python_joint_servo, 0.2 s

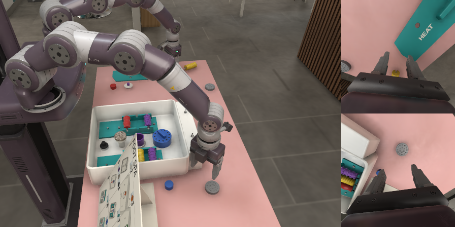R joints 19 57 22 57 0 44 116, 543 -357 914, 0 0 -100, 71 -71 0, 70. L joints 24 78 2 60 0 40 0, 540 399 847, 0 1 -100, -40 92 1, 48. Torso joints 803. Base. Camera 360 -897 1637, 10 75 -66, 99 -13 0
right.servo_j([0.337, 0.999, 0.376, 1.000, 0.002, 0.764, 2.018])
right.gripper.move(0.070)
left.servo_j([0.413, 1.363, 0.028, 1.040, -0.007, 0.704, 0.005])
left.gripper.move(0.048)
torso.move(0.803)
base.move(0.000, 0.000, 0.000)

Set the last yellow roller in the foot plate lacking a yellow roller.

right.servo_j([0.355, 0.963, 0.402, 1.042, 0.001, 0.733, 2.000])
left.servo_j([0.413, 1.363, 0.028, 1.039, -0.007, 0.705, 0.006])
base.move(0.011, 0.006, 0.000)
